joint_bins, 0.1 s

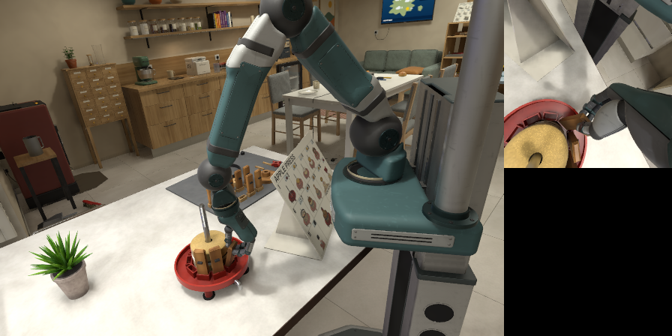R joints -26 31 125 33 -144, 404 131 141, 47 -16 -87, -87 10 -49, 8, tips 16 35 125, 24 59 125, 7 58 125. Torso joints 728. Base. Camera 153 719 656, 26 -87 -42, -96 -25 -9

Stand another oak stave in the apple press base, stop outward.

130 128 127 128 129 27 128 125 128 128 130 127 128 130 127 128 128 128 128
